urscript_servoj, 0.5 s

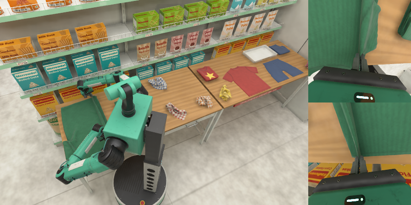R joints 56 43 -71 63 59 -87 71, 644 -475 857, -14 -27 -95, 76 59 -28, 3. L joints 51 16 -97 113 -121 78 49, 282 -68 865, -21 -18 -96, -74 -61 28, 4. Torso joints 766. Base. Camera -222 634 2359, 13 -62 -77, -97 -25 4
servoj([0.9836, 0.7586, -1.2439, 1.1020, 1.0231, -1.5246, 1.2459]) # right
rq_move(248) # right
servoj([0.8867, 0.2719, -1.6850, 1.9762, -2.1106, 1.3590, 0.8468]) # left
rq_move(246) # left
set_torso([0.766])
set_base([0.000, 0.000, 0.0000])

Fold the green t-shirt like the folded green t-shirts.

servoj([1.0197, 0.5850, -1.2929, 0.8649, 0.9628, -1.5619, 1.2196]) # right
rq_move(255) # right
servoj([0.8588, 0.3702, -1.6472, 1.8941, -1.9999, 1.2330, 0.6480]) # left
rq_move(255) # left
